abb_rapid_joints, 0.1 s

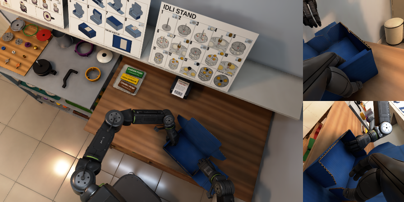R joints 46 52 -49 108 82 -62 -45, 501 -154 912, 24 2 -97, 13 99 5, 25, tips 12 20 105, 18 59 105, 4 59 105, -10 59 102, -23 60 92. L joints 72 28 -94 69 120 -65 -63, 496 76 820, -25 5 -97, 10 99 2, 5, tips 15 -32 104, 18 -49 105, 3 -49 105, -10 -49 101, -24 -48 92. Torso joints 710. Base. Camera 250 -7 2122, 27 24 -93, 67 -74 0
T_ROB_R: MoveAbsJ [46.0,51.7,-49.5,107.9,82.5,-61.7,-44.6], vmax, fine, tool0;
T_ROB_R: g_MoveTo 25.5;
T_ROB_R: Set_thumb [12.5,20.5,104.8];
T_ROB_R: Set_index [17.6,58.5,105.1];
T_ROB_R: Set_middle [3.6,58.5,105.4];
T_ROB_R: Set_ring [-10.2,58.6,102.3];
T_ROB_R: Set_little [-23.0,60.3,91.9];
T_ROB_L: MoveAbsJ [72.3,28.4,-94.5,69.2,119.9,-65.3,-62.9], vmax, fine, tool0;
T_ROB_L: g_MoveTo 5.0;
T_ROB_L: Set_thumb [15.4,-31.6,103.7];
T_ROB_L: Set_index [17.6,-49.1,104.8];
T_ROB_L: Set_middle [2.9,-49.3,104.6];
T_ROB_L: Set_ring [-10.3,-49.3,101.2];
T_ROB_L: Set_little [-23.9,-47.7,91.6];
Set_torso [710.3];
Set_base [0.0,0.0,0.0];

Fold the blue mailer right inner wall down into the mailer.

T_ROB_R: MoveAbsJ [41.0,59.0,-44.2,105.3,97.4,-62.1,-48.9], vmax, fine, tool0;
T_ROB_R: g_MoveTo 27.2;
T_ROB_R: Set_thumb [12.6,19.5,104.9];
T_ROB_R: Set_index [17.6,59.5,105.1];
T_ROB_R: Set_middle [3.7,59.5,105.4];
T_ROB_R: Set_ring [-10.2,59.5,102.2];
T_ROB_R: Set_little [-22.6,61.1,91.9];
T_ROB_L: MoveAbsJ [71.4,27.7,-94.6,67.2,120.7,-66.2,-63.5], vmax, fine, tool0;
T_ROB_L: g_MoveTo 0.4;
T_ROB_L: Set_thumb [13.9,-43.6,99.4];
T_ROB_L: Set_index [17.4,-43.9,103.1];
T_ROB_L: Set_middle [3.1,-47.0,103.8];
T_ROB_L: Set_ring [-10.0,-48.0,100.5];
T_ROB_L: Set_little [-22.8,-46.8,91.0];
